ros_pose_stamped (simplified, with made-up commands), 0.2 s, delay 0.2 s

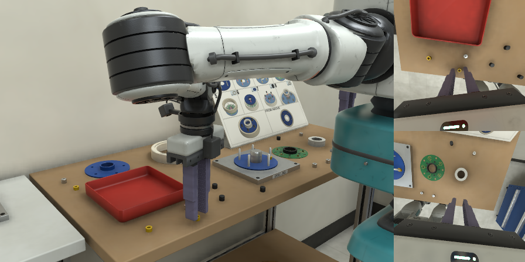R 320 -280 972, 0 0 -100, 0 -100 0, 22. L 281 329 863, 0 0 -100, 28 -96 0, 27. Base. Camera -253 765 1236, 74 -61 -29, -63 -77 0
right_pose: {position: {x: 0.3195, y: -0.2801, z: 0.9724}, orientation: {x: -1.000, y: 0.000, z: 0.001, w: 0.000}}
right_gripper: {position: 0.0217}
left_pose: {position: {x: 0.2806, y: 0.3287, z: 0.8634}, orientation: {x: -0.990, y: -0.140, z: 0.001, w: 0.001}}
left_gripper: {position: 0.0267}
base: {forward: 0.0000, left: 0.0000, turn_left: 0.000}

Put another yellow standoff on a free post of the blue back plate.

right_pose: {position: {x: 0.3195, y: -0.2801, z: 0.9723}, orientation: {x: -1.000, y: 0.000, z: 0.002, w: 0.001}}
left_pose: {position: {x: 0.2805, y: 0.3290, z: 0.8544}, orientation: {x: -0.990, y: -0.140, z: -0.001, w: 0.000}}
base: {forward: -0.0001, left: 0.0000, turn_left: 0.000}
